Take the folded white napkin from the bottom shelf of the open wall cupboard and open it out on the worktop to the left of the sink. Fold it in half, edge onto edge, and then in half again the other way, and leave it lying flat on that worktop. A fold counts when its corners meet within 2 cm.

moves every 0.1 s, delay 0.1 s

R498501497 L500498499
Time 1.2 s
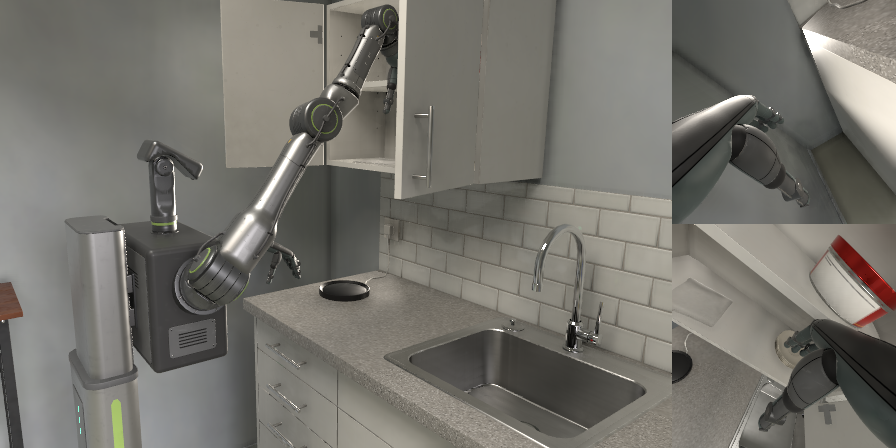C511 R548492631500600500581500558114t518487647i525624648m505625649r485625645l467623622e486500576 L447659774500600500419500442114t518513647i525376648m505376649r485375645l467377622e356645732

Rm500498500
Ri497500500m500477498r500488501l500497501
Ri495500500m500448482r500451492l502474508
Ri494500499m502436454r502430465l507437495 L499499498
Rm503454449r503441437l509429462
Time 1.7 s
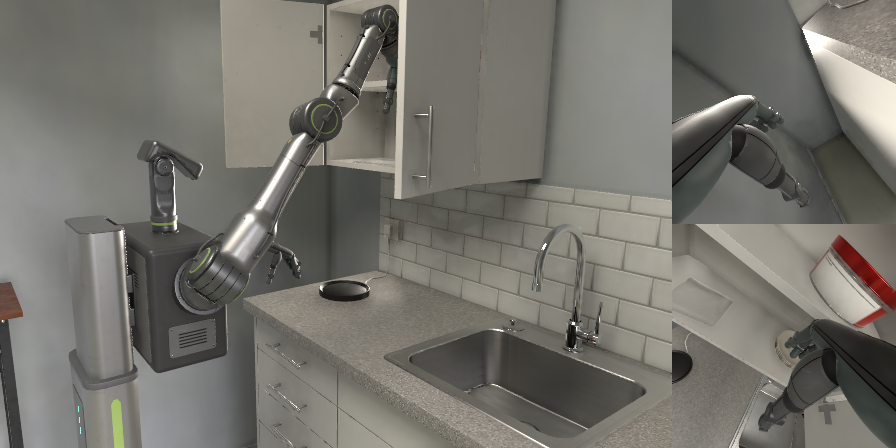C511 R548492631500600500581500558112t518487647i523624648m505609648r485617646l467620624e486500577 L447659774500600500419500442114t518513647i525376648m505376649r485375645l467377622e356645732

Rm502481465r503473449l505456445
Rm501496486l502488456
R499501497m500499493l500500485
Rm500500494r500501495l501500494
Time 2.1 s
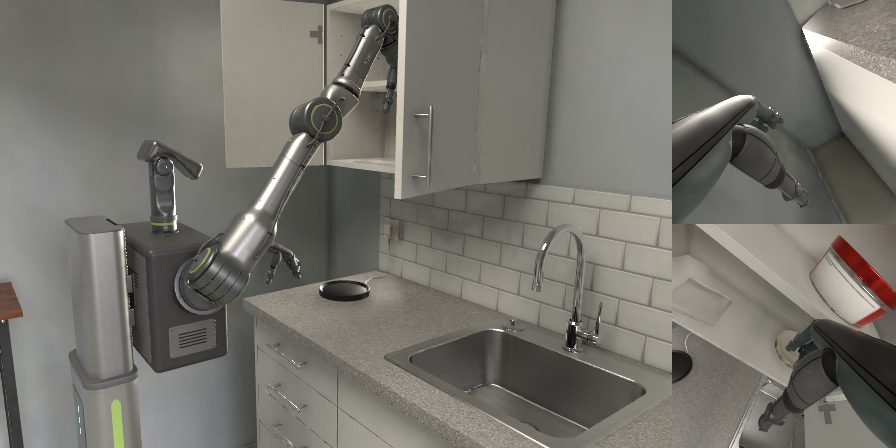C511 R548492631500600500581500558081t518487647i519619649m507552595r488547585l475545582e486500577 L447659774500600500419500442114t518513647i525376648m505376649r485375645l467377622e356645732

Rm500500496r500500497l501500498 Lm500502500
Rr500500497 Li498500500m500523498r500513501l500503501
Rr500500498l500500499 Li495500500m500552482r500549492l502526508
Li494500499m502564454r502570465l507563495
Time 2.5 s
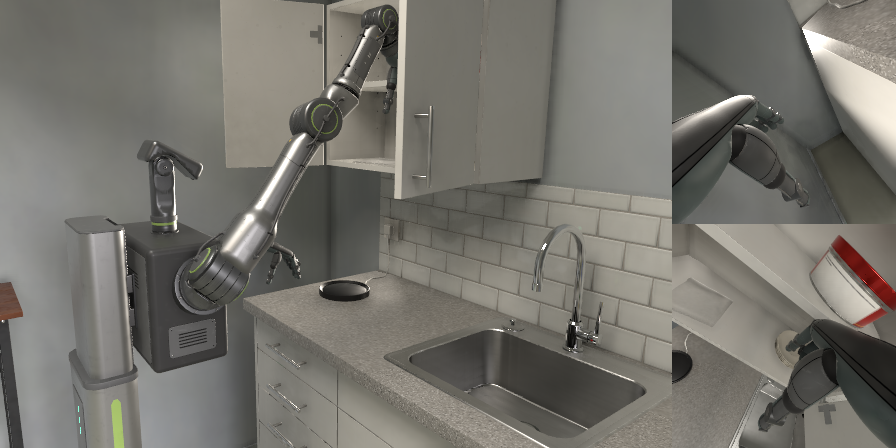C511 R548492631500600500581500558081t518487647i519619649m507552588r488547580l475546572e486500577 L447659774500600500419500442114t518513647i525376648m505382649r485378645l467378623e356645732

Li495500499m503545449r503558437l509571462
Lm502519465r502527445l506546446
Lr501505471l501512458
Lm500501492l500500484
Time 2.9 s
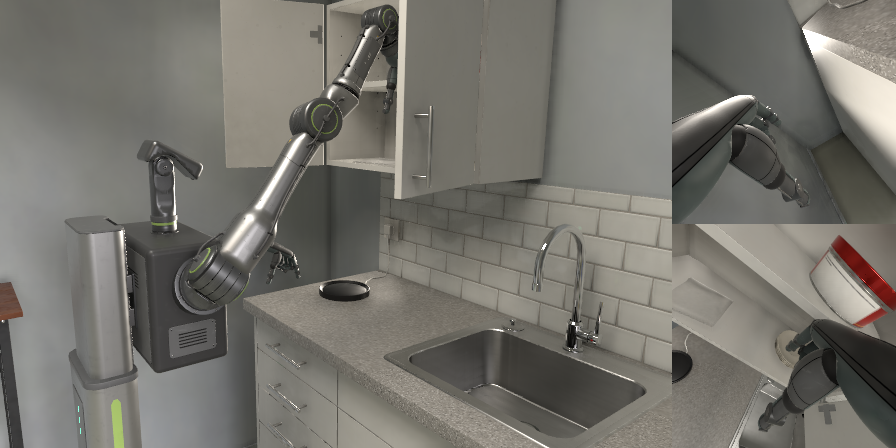C511 R548492631500600500581500558081t518487647i519619649m507552588r488548579l475546571e486500577 L447659774500600500419500442083t518513647i518376647m507447597r488453587l475455591e356645732

Lr501500498l501500496
Ll501500498
Ll501500498
R494495499502498499500t500507501i499498500e506506504 L503495494502500497500t500497501i500510502l500499497
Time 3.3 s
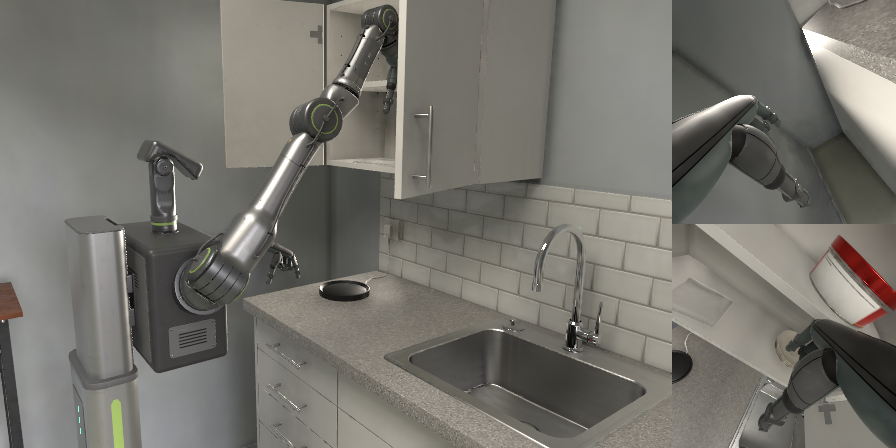C511 R548492631500600500581500558081t518487647i519619649m507552588r488548579l475546571e486500577 L447659774500600500419500442083t518513647i518376647m507448589r489453579l475455574e356645732

R486486503504494497500t500510501i499495500e507506504 L509488485504500493500t500493501i500513502
R478478506506490495500t500512501i500493500e503504503 L515482476507501489500t500490501i500514501
R473473510508487493500t500511500i500496498e503503503 L520477468508501486500t500490500i500511500
R472472513510485493500t500511500e504505503 L523474463510502483500t500490500i500511500
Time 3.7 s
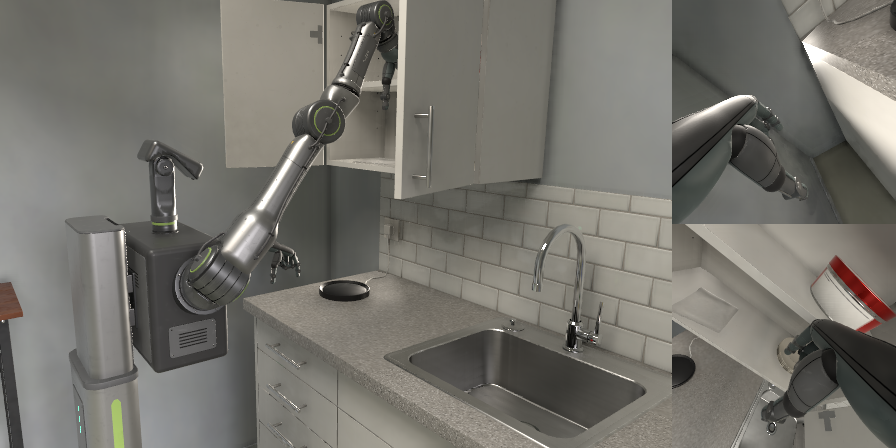C511 R544487633504600504577495564064t518499648i518610651m507552588r488548579l475546571e488502577 L451655770508600505419509442066t518504648i518391649m507448589r489453579l475454571e355646731

R474476516511483493500t500511500i500496499 L525472459510502481500t500490500i500511500
R477481519512482493500t500511500i500493500 L526471458511502480500t500489500i500511500
R480489520512482493500t500510500i500490500 L526472458510502479500t500489500i500511500
R481496520512482493500t500510500i500490500 L525472458510502479500t500489500i500511500
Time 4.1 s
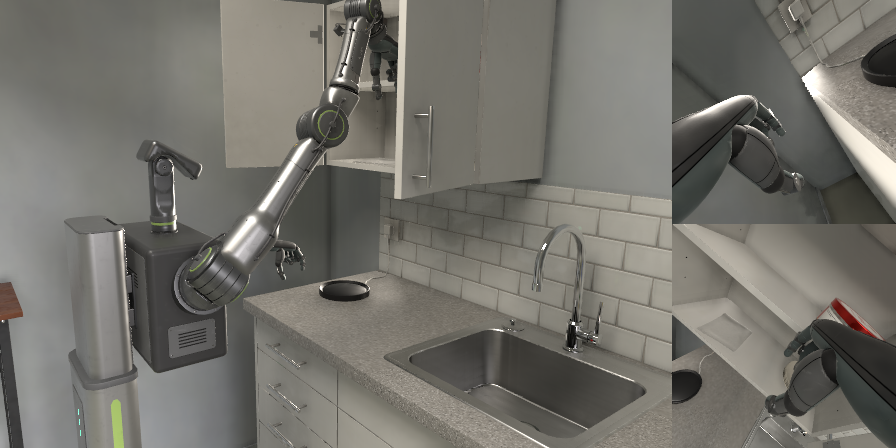C511 R536479640511598517563480575047t518513648i518603649m507552588r488548579l475546571e490504578 L460646758528595516422532446046t518491648i518405649m507448589r489453579l475454571e355652728

R481506520511481494500t500509500i500490500 L525471458510502479500t500490500i500511500
R480515519509480494500t500509500i500490500 L524471458510502479500t500490500i500505500
R479527519508480494500t500509500i500489500 L524472459510502479500t500490500i500505500
R477538518506480494500t500509500i500489500 L524473460510502479500t500498500i500501500
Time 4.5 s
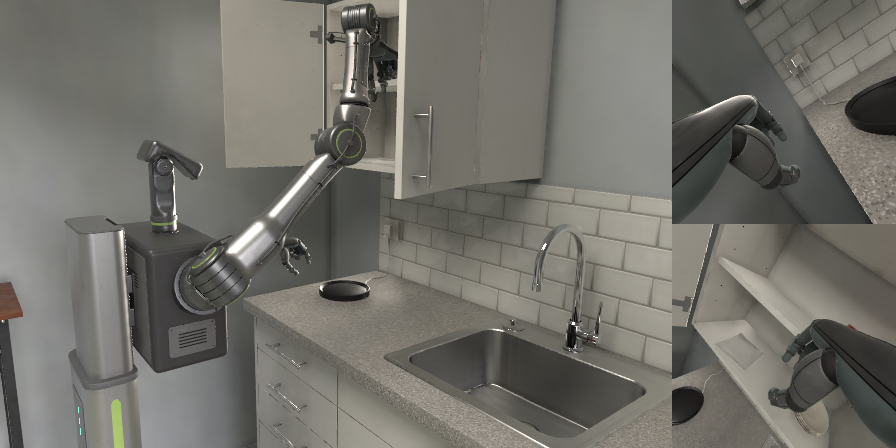C511 R530481648514594531544467584030t518524648i518590649m507552588r488548579l475546571e501515582 L469637745550583525431555453028t518478648i518416649m507448589r489453579l475454571e359662720

R476548517505481494500t500510500i500489500 L519478468508501483500t500492499i501512498m500500498r500499498l500499498
R476554517503483494500t500502499i500496499 L511486479t500499500i500502500m500499500r500499500l500500499
R477558517502484494500t501512497i501487497m500500497r500501497l500501498 Lt500496500m500500501
R477559518501486495500t500501500i500497500m500500501r500501500l500501500 Lt500493499i500504499m501500500r499500500
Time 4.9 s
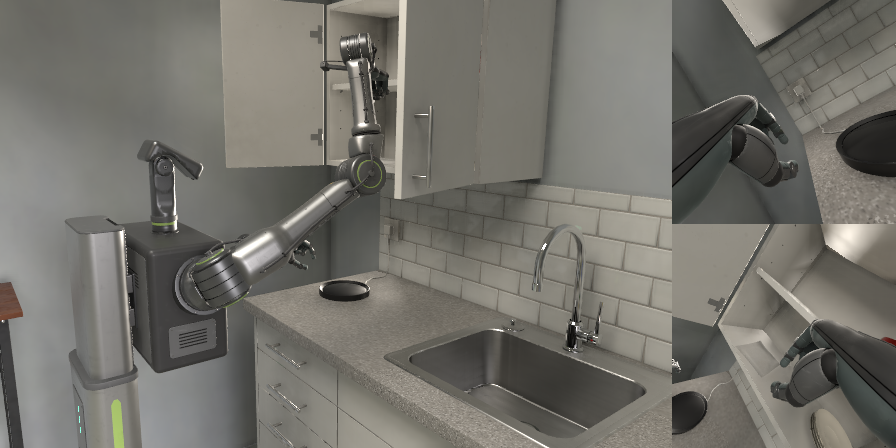C511 R523496654515591539523459588015t518533648i518580649m507552588r488548579l475546571e514534586 L475630736563571531442570459020t518473648i519421649m507448588r489452578l474454570e367672710

R479560520501486495500t500502500i500498500m500500501 Lt501484496i501514496m500500496r500500496l501499497
R482560521501486495500t500511497i501490497m500500498r500500499l501500499 Lt499500500i499498500m499500500r500501500l501500501
R485560523502485495500t500498500i500501500m500501500r500499500l500499500 L500499499t500505501m499500502r500500502
R487560523504485496500t500505499i500495499m500500499r500500499l500500499 Lt499508502l500500502
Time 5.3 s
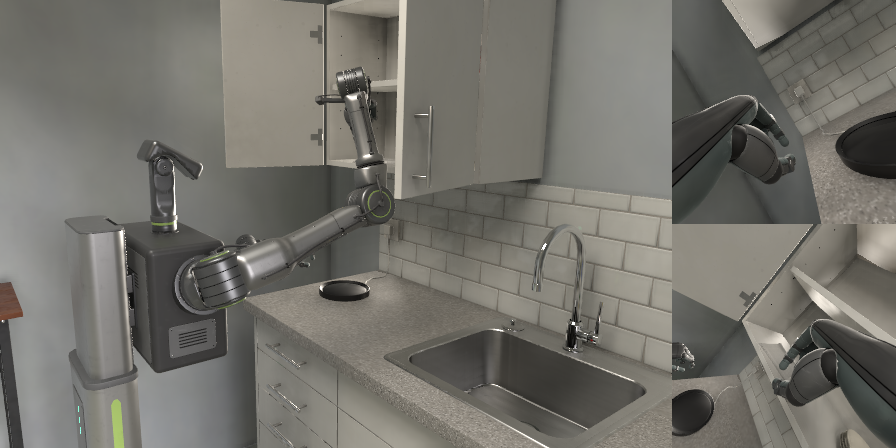C511 R516515662515589542506457590001t518542646i519570647m508552586r488548577l475547570e521554592 L475630735564571531442570459010t518465647i519425648m507448587r488452577l475454570e368673709

R490548518504487498500t500493502i499507502m500500502r500500501l500500501 Lr500500501
R494530510t500502500i500499500m500499500l501500500
R498511503501496500500t499495502i499505502m500500501r500500501l501500501
hold
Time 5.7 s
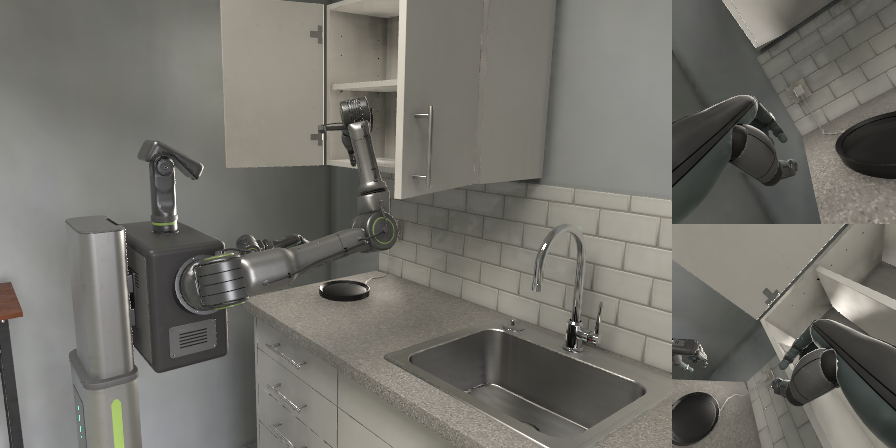C511 R513530668512587547493453588006t518539647i519573648m508551588r488548578l475547570e523572595 L476630736564571531442570459018t518470648i518419649m507448589r488452579l475453571e368673709

R499499498i499503501
Rt500499500
hold
hold
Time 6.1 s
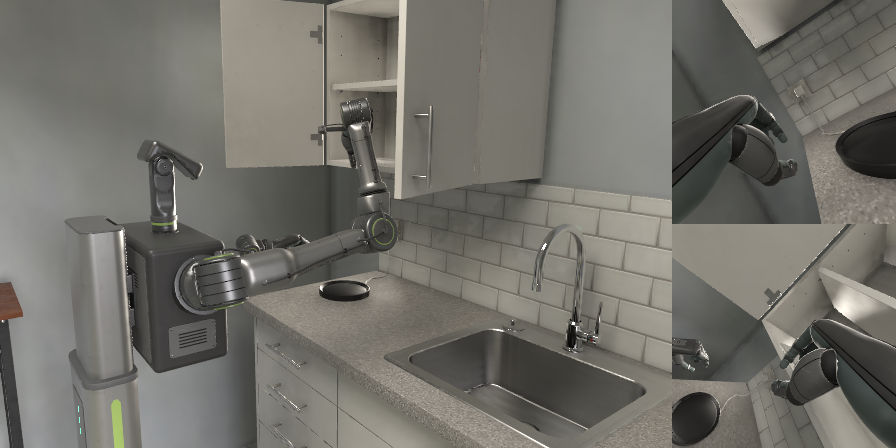C511 R513530668512587547493453588011t518535648i518576649m508552588r488548578l475547571e523573595 L475630735564571531442570459019t518470648i518419649m507448589r488452579l475453571e368673709

R500499497 L500498497
R499498496
hold
L500498498
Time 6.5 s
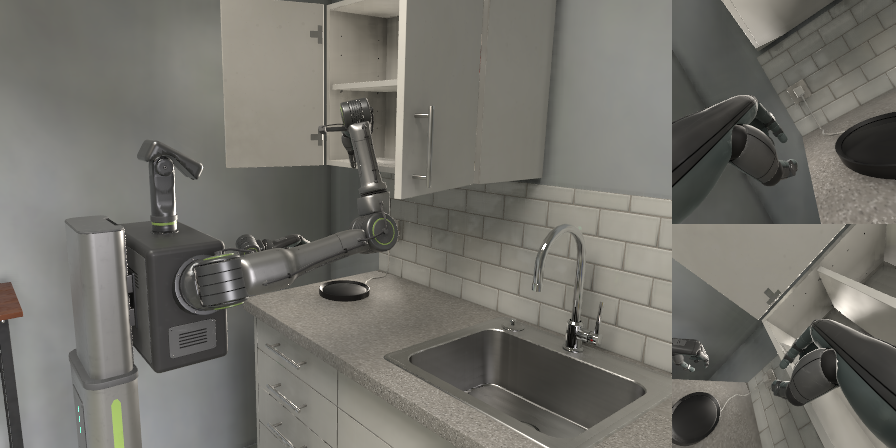C511 R513530668512587547493453588011t518535648i518576649m508552588r488548578l475547571e523573595 L475630735564571531442570459019t518470648i518419649m507448589r488452579l475453571e368673709

R500499498
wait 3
R499496498e500499500 L500495499e501497499
R499491498e500493500 L500490499e501492499
R499484498e500486500 L499483499e501485499
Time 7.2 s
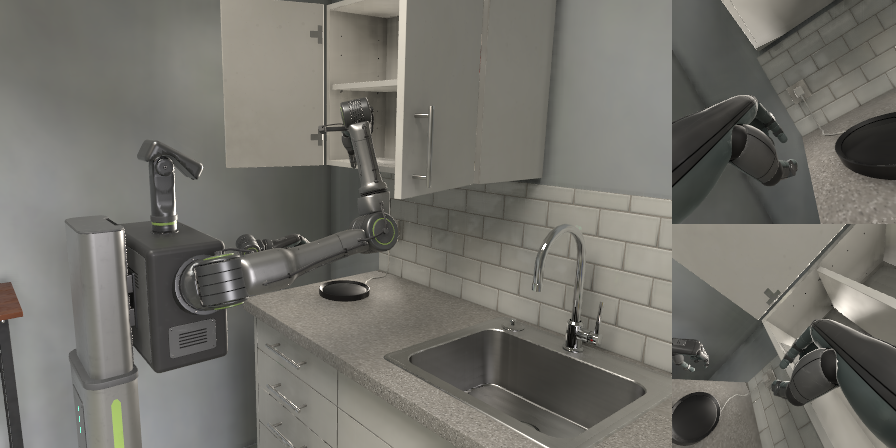C511 R513530668512587547493453588011t518535648i518576649m508552588r488548578l475547571e523573595 L475629735564571531442570459019t518470648i518419649m507448589r488452579l475453571e368673709

R499477497e500480500 L499477498e501479499
R500471497e500473500 L499471498e502474501
R500465497e499468500 L500465498e504469504
R500466498e499469500 L500466498e504469503
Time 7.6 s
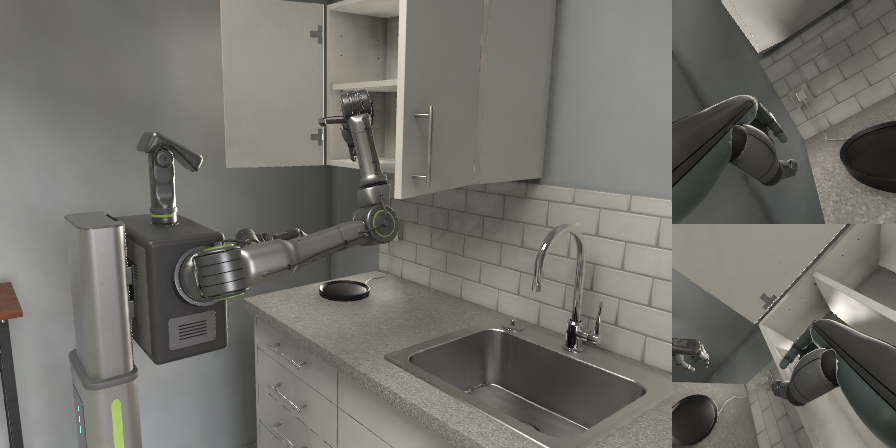C511 R513525668512587547493453588011t518535648i518576649m508552588r488548578l475547571e523566595 L475624735564571531442570459019t518470648i518419649m507448589r488452579l475453571e368667709

R500468498e499471500 L500468499e503471501
R500471498e500474500 L500471499e501473499
R500472498e500474500 L500471499e501473499
R500471498e500474500 L500470498e501472499
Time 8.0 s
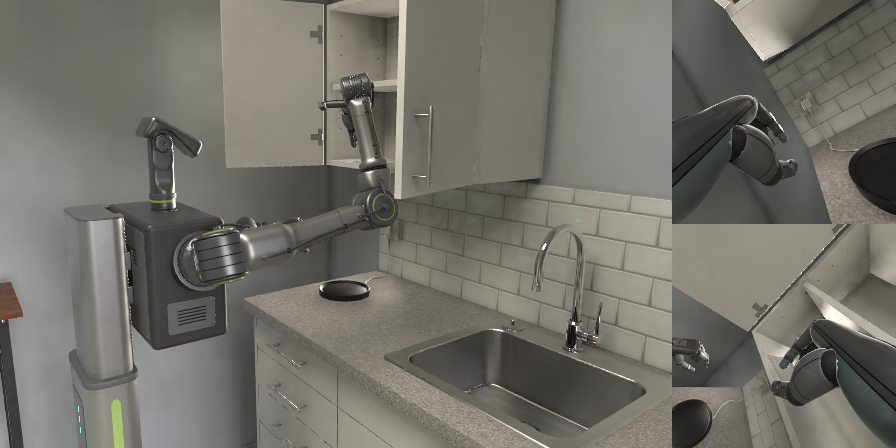C511 R513513668512587547493453588011t518535648i518576649m508552588r488548578l475547571e523556595 L475613735564571531442570459019t518470648i518419649m507448589r488452579l475453571e368657710

R499471498e500474501 L499470498e501472499
R499470498e500473501 L499469498e501472499
R499471498e500473500 L499470498e501472499
R500471498e500474500 L500470499e502472499
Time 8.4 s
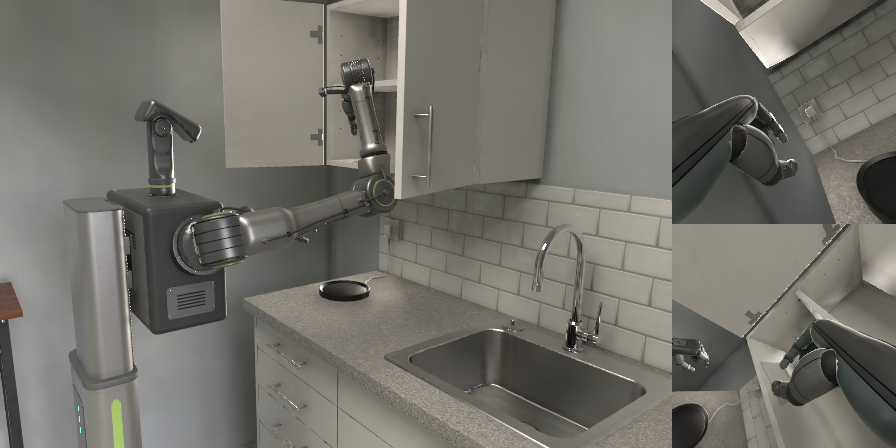C511 R513504668512587547493453588011t518535648i518576649m508552588r488548578l475547571e523546595 L475603735564571531442570459019t518470648i518419649m507448589r488452579l475453571e368647710

R500470498e500473500 L500470499e502472499
R500471498e500474500 L500470498e502473499
R499471497e500474500 L500471498e502473499
R499472497e500475500 L499472498e501474499
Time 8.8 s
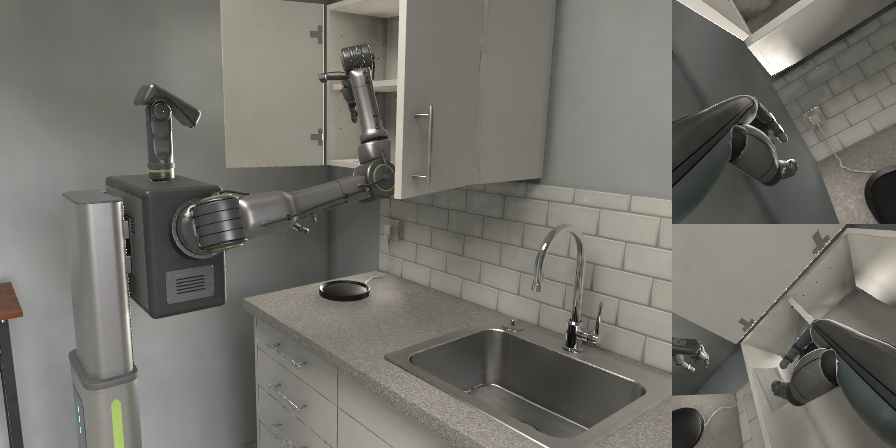C511 R513494668512587547493453588011t518535648i518576649m508552588r488548578l475547571e523537595 L475594735564571531442570459019t518470648i518419649m507448589r488452579l475453571e368638710

R499473497e500475500 L500472498e501474499
R500473498e500475500 L500472498e501474498
R500475498e501477501 L500474498e501475496
R500479498e501482501 L500479499e499479494
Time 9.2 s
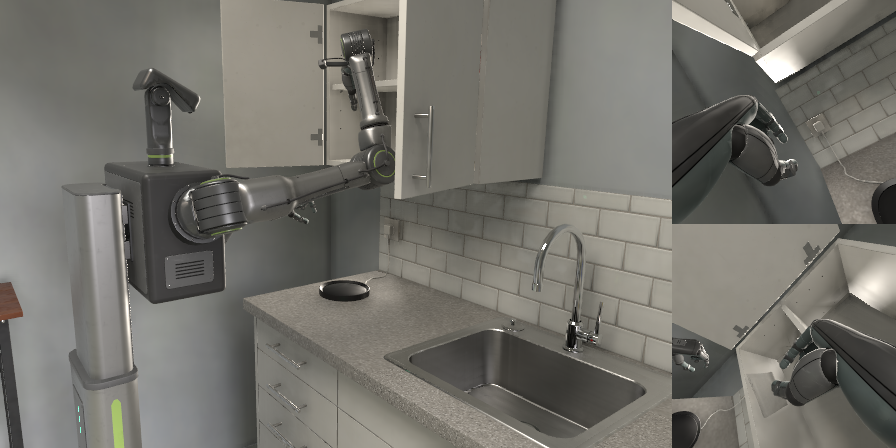C511 R513485668512587547493453588011t518535648i518576649m508552588r488548578l475547571e523528595 L475585735564571531442570459019t518470648i518419649m507448589r488452579l475453571e368629710

R499486498 L499486499e499486495
R499492498
L500496498
hold
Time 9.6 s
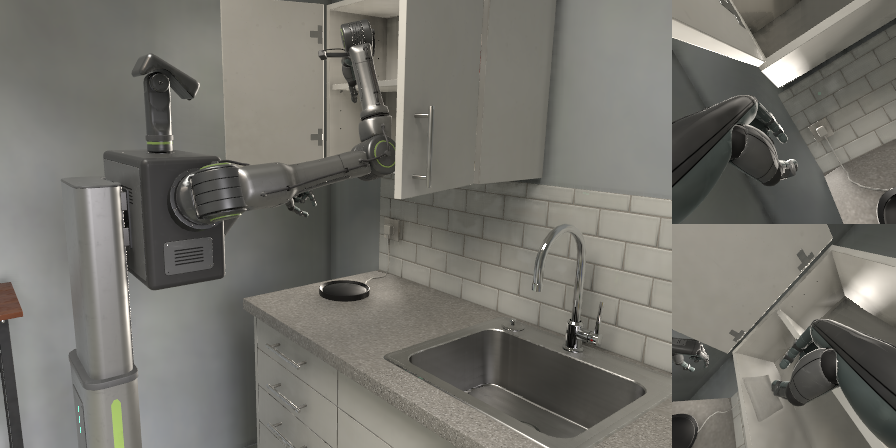C511 R513480668512587547493453588011t518535648i518576649m508552588r488548578l475547571e523523595 L475580735564571531442570459019t518470648i518419649m507448589r488452579l475453571e368623709

hold
hold
L499498498
R499499497 L499498497
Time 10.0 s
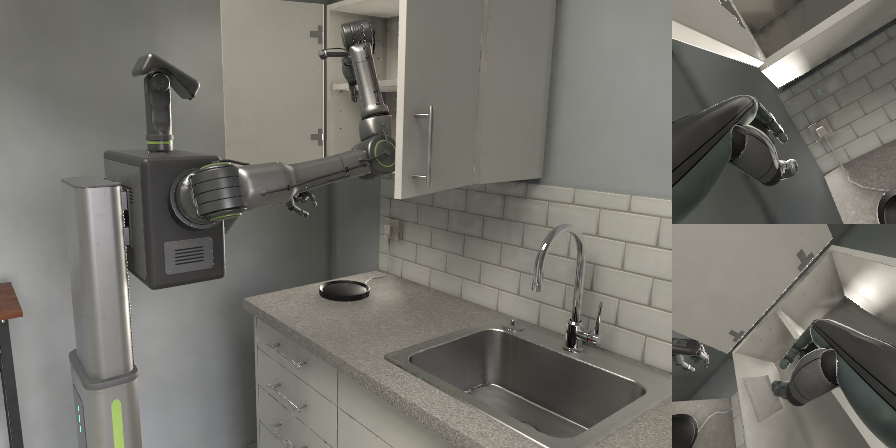C511 R513480668512587547493453588011t518535648i518576649m508552588r488548578l475547571e523523595 L476580735564571531442570459019t518470648i518419649m507448589r488452579l475453571e368623709

R498510503498500498500 L504498486502499500500
R496523511496501495500 L512497472505498500500
R495535518494501492500 L518494459508498500500
R496541522494502491500 L520489453510497501500
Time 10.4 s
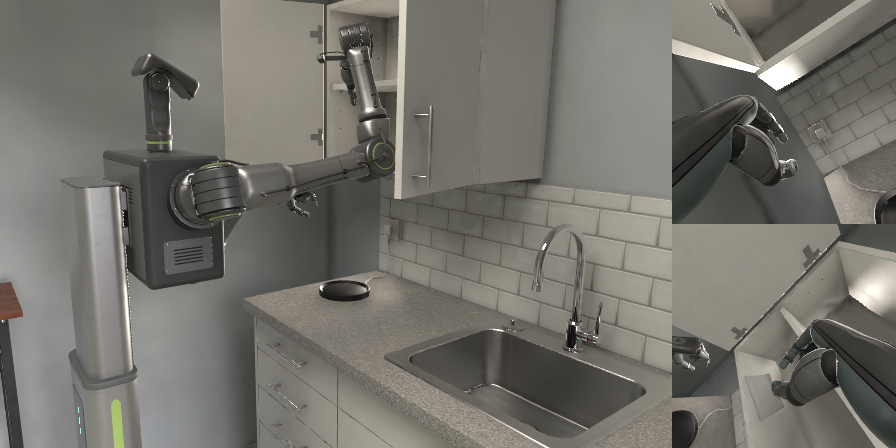C511 R512484670515588545492456589011t518535648i518576649m508552588r488548578l475547571e522525597 L477579731564570534443572460019t518470648i518419649m507448589r488452579l475453571e372626705

R496543524494502491500 L520483451510497501500
R496545527493502490500 L518472454510497502500
R498548531491502490500 L515459460509497503500
R501550535489503489500 L511445470509497503500
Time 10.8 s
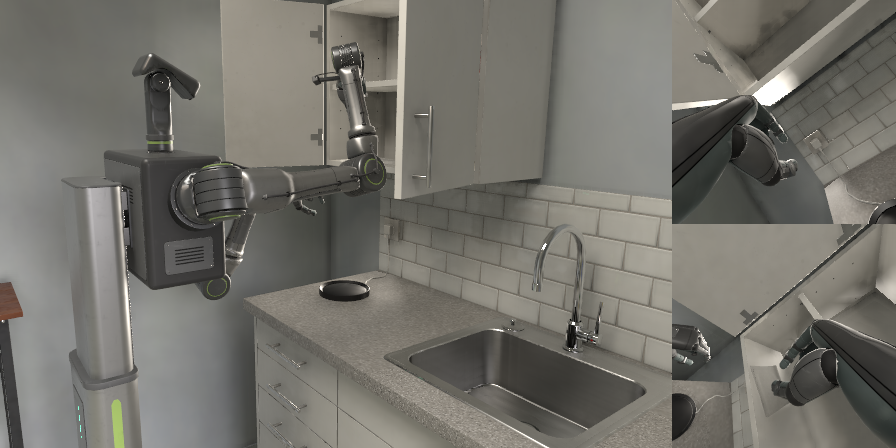C511 R512499678525589538489464593011t518535648i518576649m508552588r488548578l475547571e516535606 L484573716562566543443575467019t518470648i518419649m507448589r488452579l475453571e395633682

R505550540487505490500 L508437481507498503500
R508547542485506490500 L504433491505498503500
R509542542483507490500 L500431498503499503500
R507531533485506492500 L498431502502498504500
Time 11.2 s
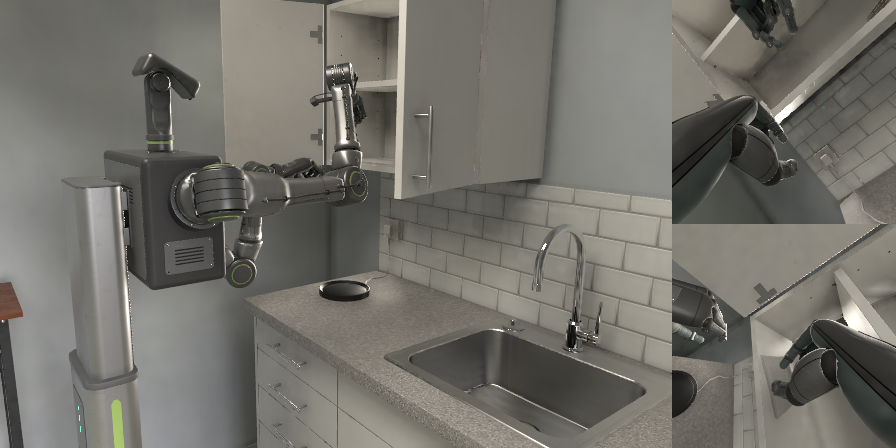C511 R515515691536591523491479597011t518535648i518576649m508552588r488548578l475547571e504545617 L487554711558564550441576471019t518470648i518419649m507448589r488452579l475453571e417622679

R504517519 L497430503502498504500
R501506506 L498443502502498504500
L499463499
hold
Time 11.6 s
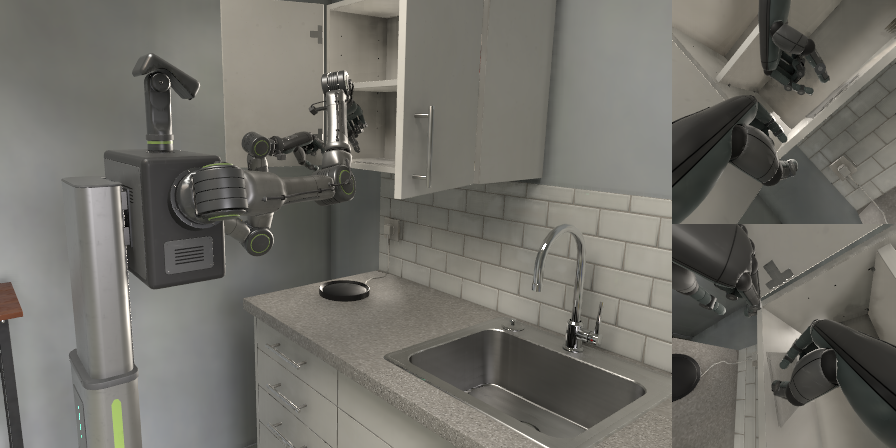C511 R516522698541590511494491599011t518535648i518576649m508552588r488548578l475547571e496544622 L486533713554566552439574471019t518470648i518419649m507448589r488452579l475453571e430599696

hold
hold
hold
hold
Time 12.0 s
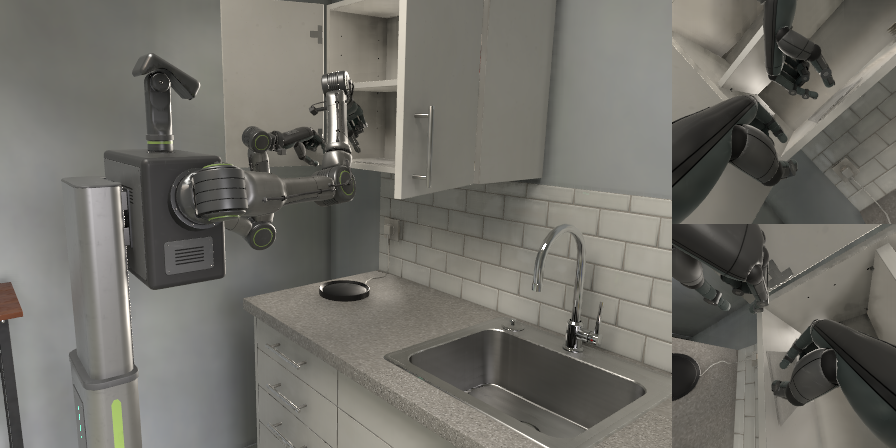C511 R517522697542590511494490599011t518535648i518576649m508552588r488548578l475547571e496545622 L486531712554566553438573471019t518470648i518419649m507448589r488452579l475453571e432594699

hold
R500498496
R499498496
R499498497
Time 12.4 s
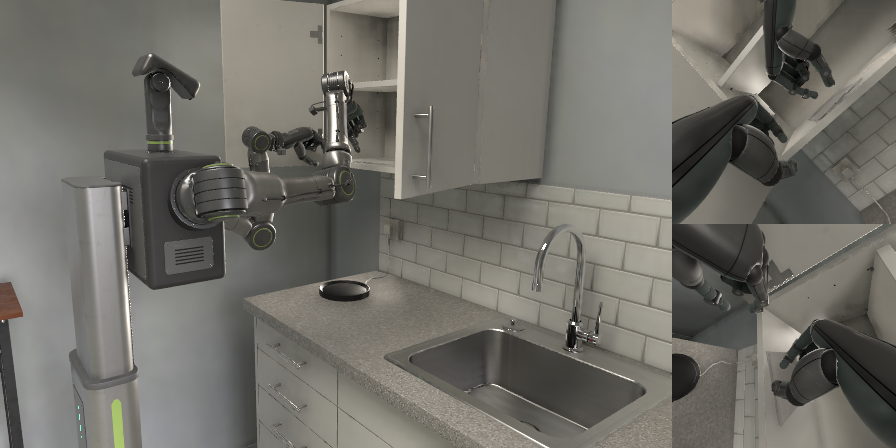C511 R517522697542590511494490599011t518535648i518576649m508552588r488548578l475547571e496545622 L486531712554566553438573472019t518470648i518419649m507448589r488452579l475453571e431594699

hold
hold
R501506513497502496500
R503513528494503492500
R503519539491504490500
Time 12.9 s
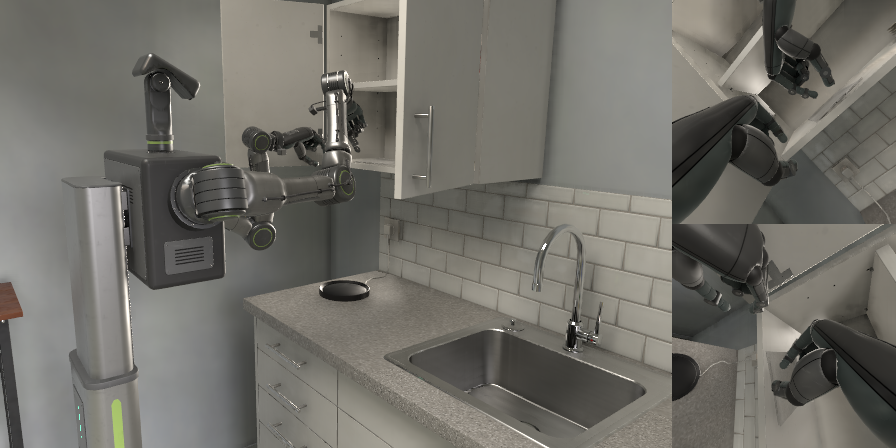C511 R516522697542590511495490599011t518535648i518576649m508552588r488548578l475547571e496545623 L486531712554566553438573472019t518470648i518419649m507448589r488452579l475453571e431594699

R503521540492504489500
R502520528494503492500 L499499499
R501518514
R501511503
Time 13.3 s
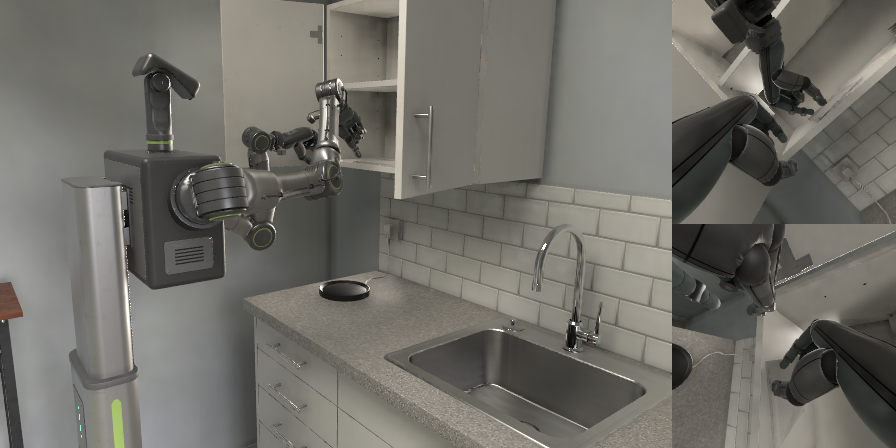C511 R518528710551586500499501600011t518535648i518576649m508552588r488548578l475547571e487542628 L486531713554566553438573471019t518470648i518419649m507448589r488452579l475453571e431594698

R501506498501500499500
hold
hold
hold
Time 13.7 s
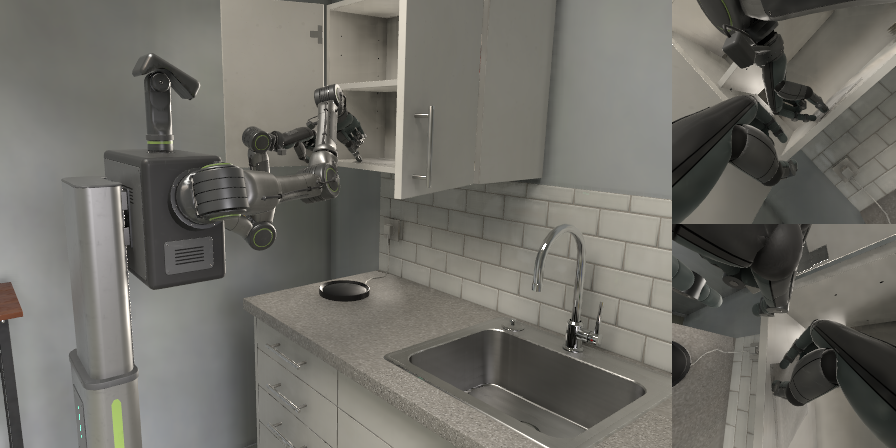C511 R519531711553585499499501600011t518535648i518576649m508552588r488548578l475547571e485544629 L486531712554566553438573472019t518470648i518419649m507448589r488452579l475453571e432594698

hold
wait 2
R500500498
hold
hold
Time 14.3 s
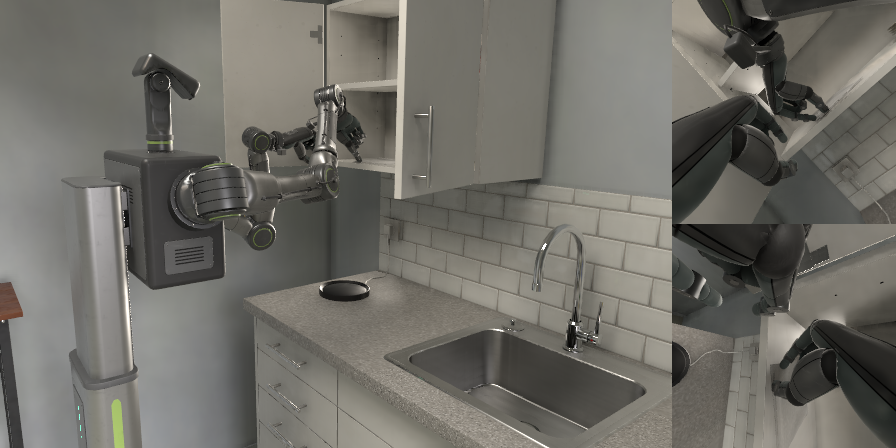C511 R519532711553585499499501600011t518535648i518576649m508552588r488548578l475547571e485544629 L486531712554566553438573472019t518470648i518419649m507448589r488452579l475453571e431594698

R500501498
R500502498
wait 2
Rt500503500i500498500
Rt500506500i500495500
Ri501495500
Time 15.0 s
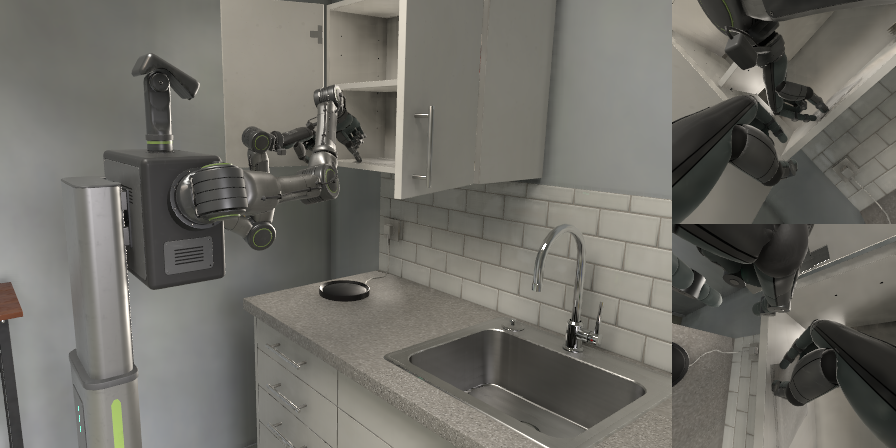C511 R519532711553585500499501600011t518536648i518576649m508552588r488548578l475547571e485544629 L486531712554566553438573472019t518470648i518419649m507448589r488452579l475453571e431594698

Rt500505500i501494500
Rt500505500i501492500
Rt500505500i501492499
Rt500505500i501490499
